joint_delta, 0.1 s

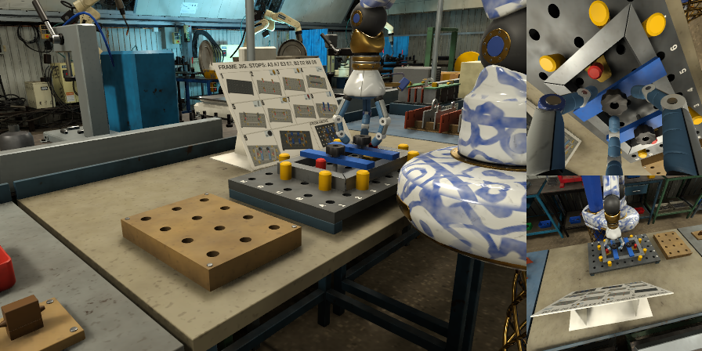R joints 70 16 10 132 -5 32 -125, 222 -288 102, 1 0 -100, 36 93 0, 56, tips 0 -36 146, 31 18 147, -31 18 147. Torso joints 594. Base. Camera 432 638 298, 2 -96 -29, -100 -1 -2

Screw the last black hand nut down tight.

R551503557501467502262499t500500500i500500500m500500500 B500500500
